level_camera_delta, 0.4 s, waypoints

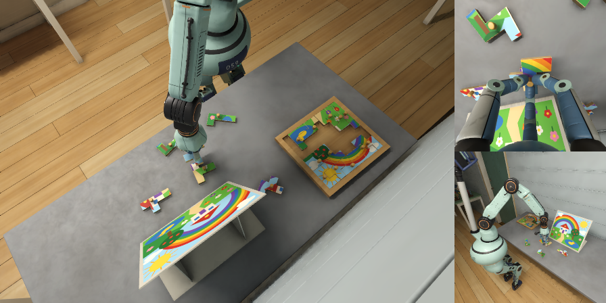R -121 846 394, -1 100 0, 98 1 -18, 8, tips 0 -12 146, 10 6 146, -10 6 146. Base. Camera 932, -2 91 42, 100 2 0

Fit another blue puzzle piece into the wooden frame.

R658502527500543499492t500505498i494496496m507496496 B500500500
